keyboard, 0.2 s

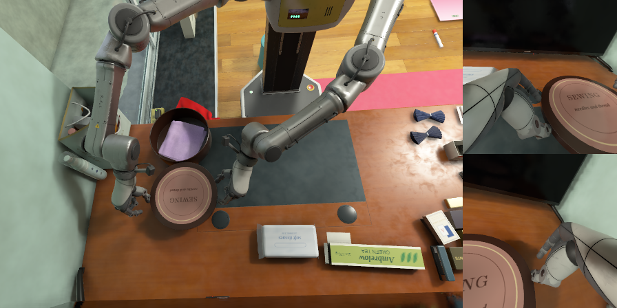R -350 792 127, 18 98 -12, -54 -1 -84, 15, tips 15 28 134, 16 71 135, 7 47 81, -10 44 71. L -98 795 173, -64 76 -9, -14 0 99, 35, tips 12 -13 134, 16 -81 135, 6 -47 76, -11 -44 67. Camera 856, -6 93 36, 100 7 0

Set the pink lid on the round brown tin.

R> r21 w5 e1 z19 L> d1 r20 w3 e1 x19 thumb 1 -7 -1 index 1 8 -2 middle 0 0 -3 ring 0 -1 -3
